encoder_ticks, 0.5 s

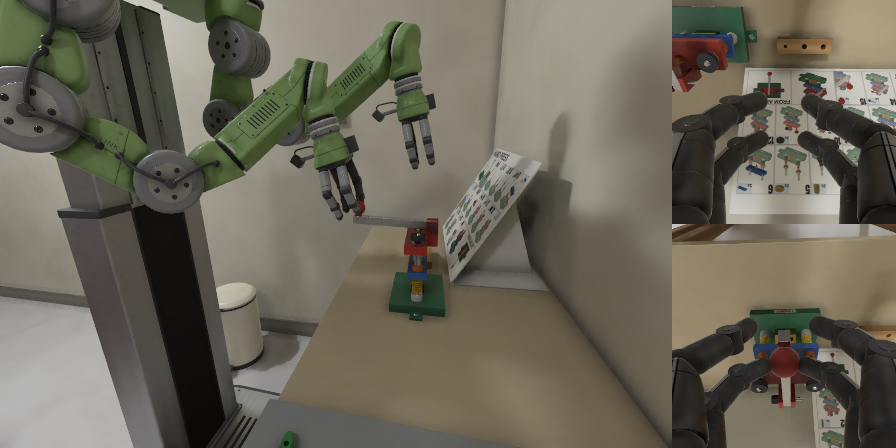R joints -48 -23 63 86 51 -152 13, 378 56 192, 27 1 -96, -2 100 1, 39, tips 18 -28 146, 18 28 146, -18 19 143, -18 -19 143. L joints 2 -20 90 56 117 151 26, 516 213 269, 21 1 -98, -1 100 1, 26, tips 18 21 147, 18 -21 147, -18 -21 146, -18 20 147. Torso joints 739. Base. Camera 543 -552 345, -30 91 -28, 95 29 -6
1506,1790,2760,3029,2630,320,2202,39,18,-28,146,18,28,146,-18,19,143,-18,-19,143,2070,1821,3075,2685,3379,3769,2340,26,18,21,147,18,-21,147,-18,-21,146,-18,20,147,739,0,0,2048

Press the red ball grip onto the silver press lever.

1635,1711,2926,3017,2740,217,2165,39,18,-28,146,18,28,146,-18,27,146,-18,-27,146,2070,1824,3074,2684,3380,3769,2341,27,18,22,147,18,-22,147,-18,-21,146,-18,21,147,739,0,0,2048
